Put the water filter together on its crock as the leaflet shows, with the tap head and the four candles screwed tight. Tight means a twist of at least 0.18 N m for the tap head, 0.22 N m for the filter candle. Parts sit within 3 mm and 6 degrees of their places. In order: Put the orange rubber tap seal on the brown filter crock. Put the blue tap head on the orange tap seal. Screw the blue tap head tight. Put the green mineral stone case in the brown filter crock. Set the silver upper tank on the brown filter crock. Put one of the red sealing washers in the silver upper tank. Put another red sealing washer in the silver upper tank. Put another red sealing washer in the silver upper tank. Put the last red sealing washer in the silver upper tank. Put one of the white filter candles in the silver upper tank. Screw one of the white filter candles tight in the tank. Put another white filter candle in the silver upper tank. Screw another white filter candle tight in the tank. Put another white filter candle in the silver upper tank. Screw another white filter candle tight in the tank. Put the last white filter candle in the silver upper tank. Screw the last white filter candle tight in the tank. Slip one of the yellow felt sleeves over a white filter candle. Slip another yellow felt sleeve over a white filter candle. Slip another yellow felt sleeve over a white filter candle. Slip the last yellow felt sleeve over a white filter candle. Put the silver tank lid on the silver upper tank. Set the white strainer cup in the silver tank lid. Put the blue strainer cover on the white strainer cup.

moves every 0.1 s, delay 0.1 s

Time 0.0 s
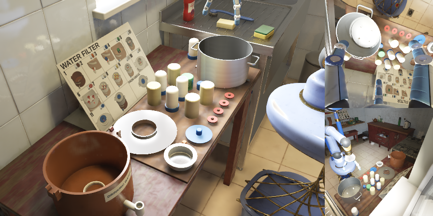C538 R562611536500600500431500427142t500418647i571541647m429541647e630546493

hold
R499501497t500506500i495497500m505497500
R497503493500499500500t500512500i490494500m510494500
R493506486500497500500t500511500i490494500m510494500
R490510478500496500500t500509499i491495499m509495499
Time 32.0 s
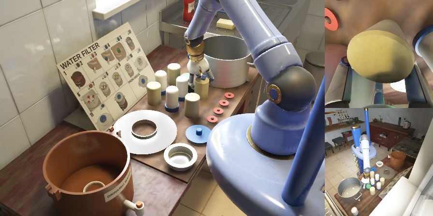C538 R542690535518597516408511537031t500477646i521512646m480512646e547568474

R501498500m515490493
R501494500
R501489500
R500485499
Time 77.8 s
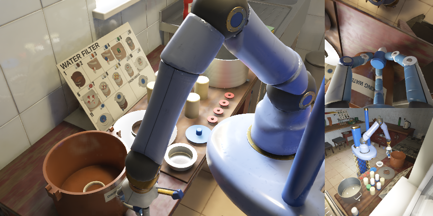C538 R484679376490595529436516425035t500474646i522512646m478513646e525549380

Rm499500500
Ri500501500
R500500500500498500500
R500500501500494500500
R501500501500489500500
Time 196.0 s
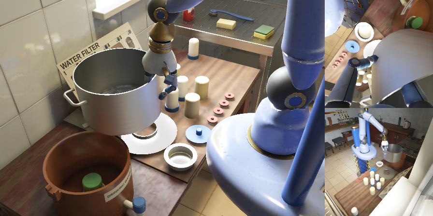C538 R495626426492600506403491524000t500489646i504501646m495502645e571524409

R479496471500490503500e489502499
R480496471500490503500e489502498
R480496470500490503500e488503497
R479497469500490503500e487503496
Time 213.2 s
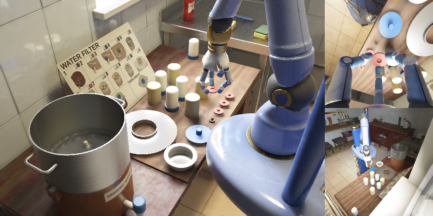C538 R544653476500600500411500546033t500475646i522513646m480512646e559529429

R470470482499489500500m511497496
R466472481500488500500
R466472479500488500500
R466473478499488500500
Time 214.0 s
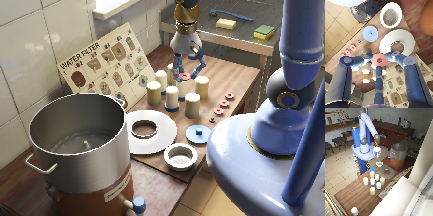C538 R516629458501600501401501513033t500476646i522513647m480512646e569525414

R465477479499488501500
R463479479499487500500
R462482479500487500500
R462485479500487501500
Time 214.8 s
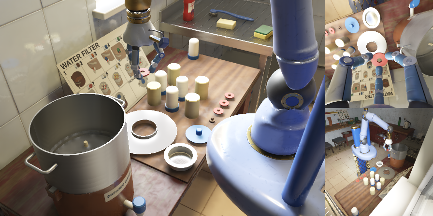C538 R485613438501600500404501473033t500476646i522513647m480512646e558526413

R462496474500486501500
R461498474500486501500
R460500475499486501500
R461500476499486501500
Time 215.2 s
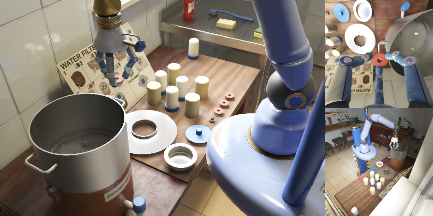C538 R467612427501600501412501453033t500476646i522513647m480512646e546530412

R461499474500486501500
R462501474500486501500
R464505476500487501500
R473513482500491501500i487493495m509496497
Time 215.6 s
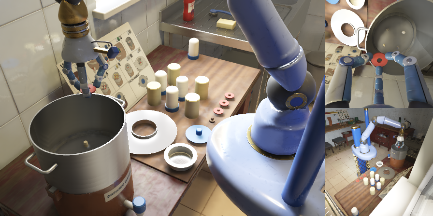C538 R451612416501600501423501436033t500476646i522513647m480512646e532538410

R485523490500495501500
R494529497
R498531499
R499531500
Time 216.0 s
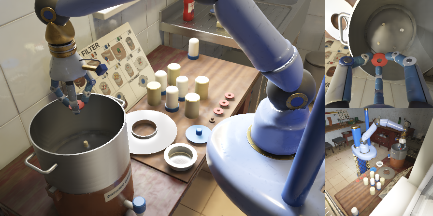C538 R445622412501600501428501431033t500476646i522513647m480512646e524544409

R501532501
R501532501
R501531502
R501530502
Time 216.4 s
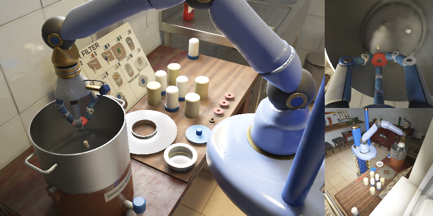C538 R444637412500600501428501431033t500476646i522513647m480512646e521546409

R501526502
R501520502
R501512502
R501505501
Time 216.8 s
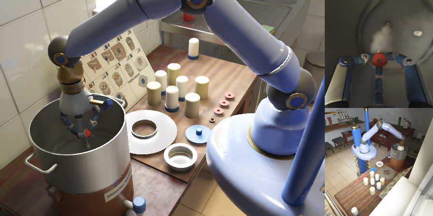C538 R445647413501600501428501431033t500476646i522513647m480512646e518550410

hold
R500500500
hold
Rt501507497i487493494m510497496
R500500500
R501501500
R501502499
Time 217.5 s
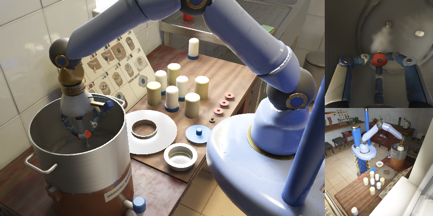C538 R445648413500600501428501431033t500476646i522514646m480512646e517550410

R500504499
R499506499
R499507500
R499507500
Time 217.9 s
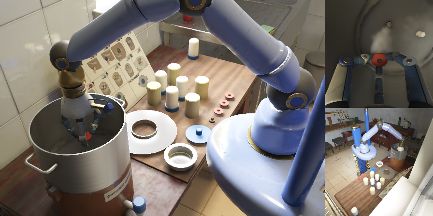C538 R445650413500600501428501431033t500476646i521514646m480512646e517551410

R500507500
R500505500
R501504500
hold
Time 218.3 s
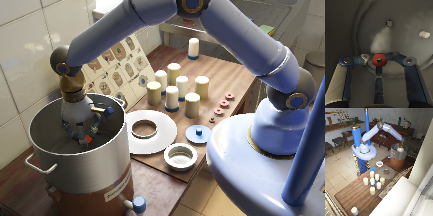C538 R445653413500600501428501431033t500476646i521514646m480512646e516552410

hold
Ri488492495m511498497
hold
hold
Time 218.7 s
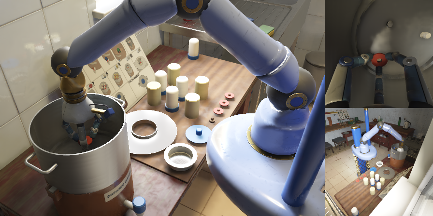C538 R445654413500600501428501431033t500476646i521514646m480512646e515552410

R500500501
R500501501
R500501501
R500502501
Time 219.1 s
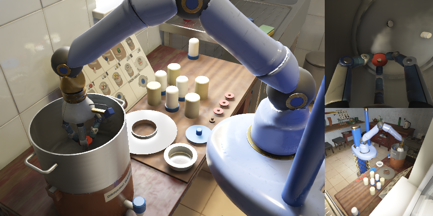C538 R445654413500600501428501431033t500476646i522513647m480513647e515552410

R500503500
R500503500
R501503500t501506498i487493494
R501503500
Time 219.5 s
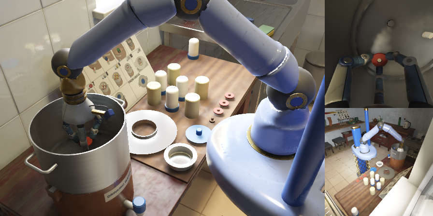C538 R445655413500600501428501431033t500476646i522513647m480513647e515553410

hold
hold
R500500500
hold
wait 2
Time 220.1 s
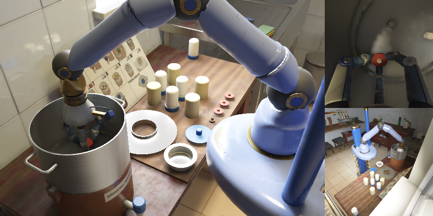C538 R445656413500600501428501431033t500476646i522513646m480513647e515553410

Rt500503499i493496498m505498498
Rt500500501i499500500m501500500
Rt500499500i501500500m499501500
Rt500499500i501501500m499501500
Rt500498499i501501499m498501499
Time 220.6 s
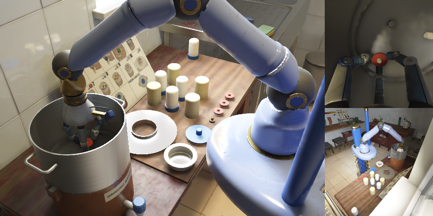C538 R445656413500600501428501431036t500475647i523514647m479514647e515553410

Rt500497500i502501500m498502500
Rt500495500i504502500m494503500
Ri503501500
Rt500497500m496501500
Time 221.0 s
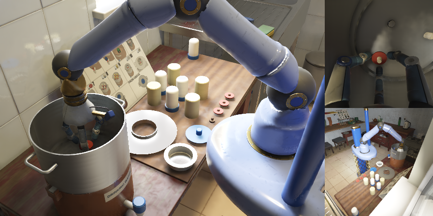C538 R445656413500600501428501431044t500470646i526516647m475516647e515553410

Ri501500500
R500499500t500499500
R500496500
R500492500
R501488500
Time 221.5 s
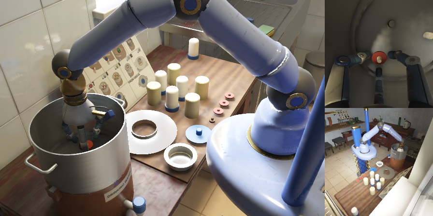C538 R445655413500600501428501431048t500468646i527516647m472516647e515553410

R501480499
R500469499
R499461500e510489496
R498455501
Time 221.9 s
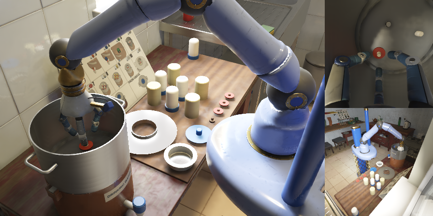C538 R445646413500600501428501431048t500468646i527516647m472516647e518549410

R499451500
R500449501
R504453503500501499500
R511460507500503499500
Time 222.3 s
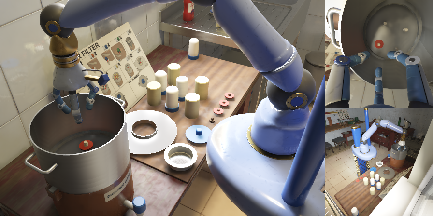C538 R444625413500600501428500431048t500468646i527516647m472516647e523544409

R521472513500506499500
R531487520500510500500
R536497525500512500500
R538500528500513499500
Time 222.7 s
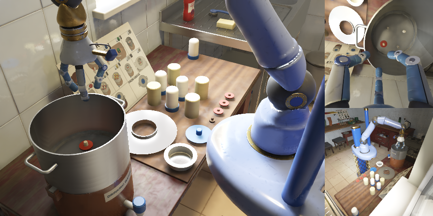C538 R453613418500600501422500438048t500468646i527516647m472516647e533537411

R537500528500513499500
R536500528500513499500
R536500528500512499500
R536501528500513499500
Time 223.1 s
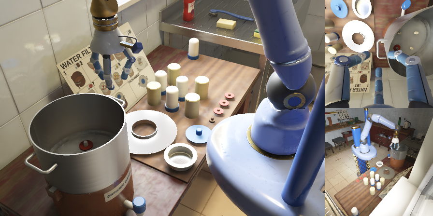C538 R469613431500600500411500454048t500468646i527516647m472516647e546531413

R538502528500513499500
R538503529500513500500
R539506529500513500500
R539508526500512499500
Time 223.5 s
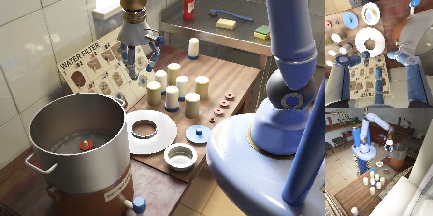C538 R485614443500600500404500473048t500468646i527516647m472516647e557527414

R538511524500512499500
R537514524501512499500
R537517524501512499500
R536517524500512499500
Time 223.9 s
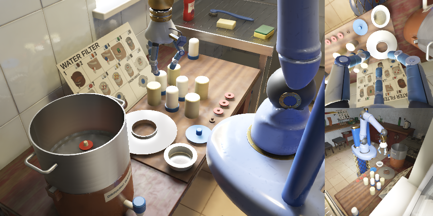C538 R502619454500600500400500491048t500468646i527516647m472516647e565525414

R535518524500512499500
R535521525500512500500
R534523525501511500500
R533523525501511499500
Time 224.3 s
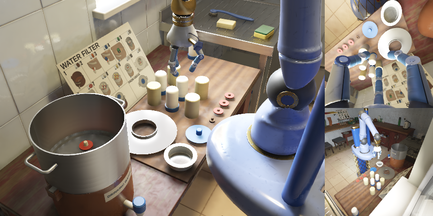C538 R517628465500600499400500509048t500468646i527516647m472516647e567525416

R534523525500511499500
R534522524500511500500
R535522523501511500500
R535522522501511499500
